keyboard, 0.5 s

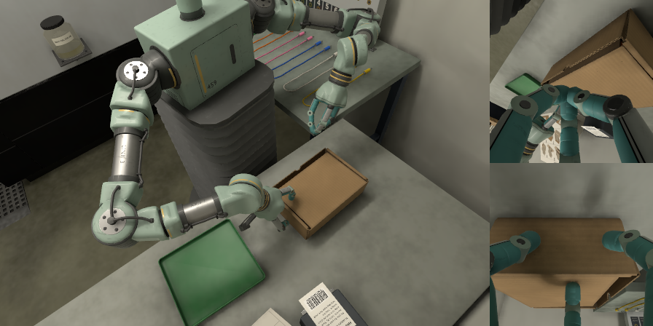R 18 799 407, 37 89 27, -17 -22 96, 69, tips 0 -43 147, 37 21 147, -35 23 146. L 143 693 616, -38 84 -39, 83 49 25, 0, tips 0 2 145, 5 -6 147, -5 -6 146. Base. Camera 869, -9 80 59, 99 12 0

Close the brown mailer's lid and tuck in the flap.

R> a10 r33 s3 x1 middle -4 0 1 L> d1 s1 z52
